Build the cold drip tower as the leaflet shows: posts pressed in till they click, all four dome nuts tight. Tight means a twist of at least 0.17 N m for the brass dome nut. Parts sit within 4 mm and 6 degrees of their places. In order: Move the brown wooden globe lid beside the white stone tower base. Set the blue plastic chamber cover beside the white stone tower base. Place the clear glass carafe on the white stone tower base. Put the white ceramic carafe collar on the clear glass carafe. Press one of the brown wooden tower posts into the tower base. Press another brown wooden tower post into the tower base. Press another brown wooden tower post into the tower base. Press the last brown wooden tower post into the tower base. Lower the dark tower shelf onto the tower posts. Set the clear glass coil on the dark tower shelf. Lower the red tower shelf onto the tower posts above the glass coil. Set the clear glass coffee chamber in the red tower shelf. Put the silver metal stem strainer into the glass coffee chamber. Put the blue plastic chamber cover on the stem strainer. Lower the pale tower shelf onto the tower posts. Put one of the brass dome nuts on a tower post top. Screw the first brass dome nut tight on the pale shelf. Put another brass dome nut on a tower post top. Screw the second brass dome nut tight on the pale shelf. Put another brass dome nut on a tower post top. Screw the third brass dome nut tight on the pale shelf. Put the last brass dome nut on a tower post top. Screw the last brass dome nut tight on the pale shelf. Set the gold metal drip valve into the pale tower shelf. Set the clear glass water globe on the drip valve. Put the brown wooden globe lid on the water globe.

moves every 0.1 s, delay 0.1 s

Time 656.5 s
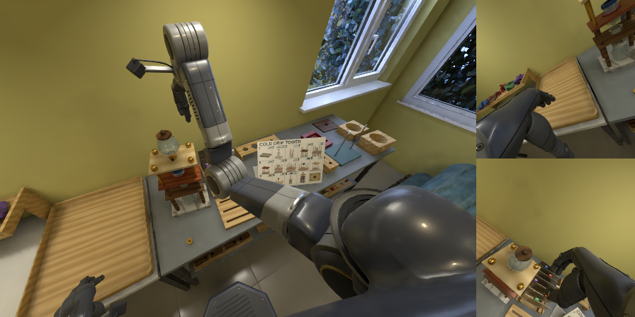C546 R458568366497600500454499589031t515524624i524570625m506570625r490540566l478539559e493584314 L405651257491599510567513427096t515512623i521394624m504394625r487393622l472396602e500614221 E474546

R500499499
hold
hold
hold
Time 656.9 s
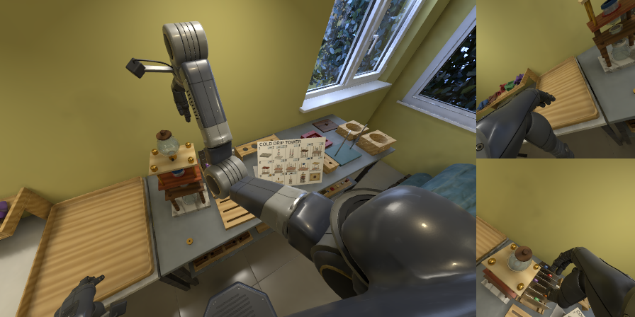C546 R457567366497600500454499589031t515524624i524570625m506570625r490540566l478539559e493584314 L405651257491599510567513427096t515512623i521394624m504394625r487393622l472396602e500614221 E474546

hold
hold
hold
hold
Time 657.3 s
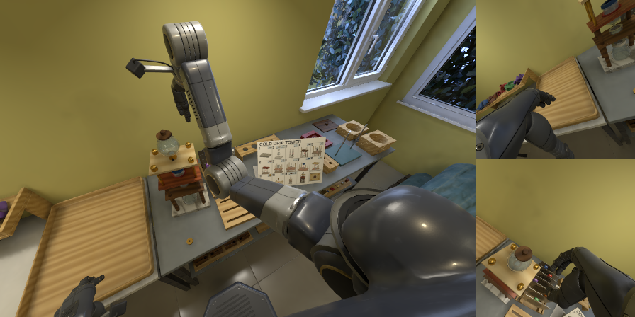C546 R457567366497600500454499589031t515524624i524570625m506570625r490540566l478539559e493584314 L405651257491599510567513427096t515512623i521394624m504394625r487393622l472396602e500614221 E474546

done
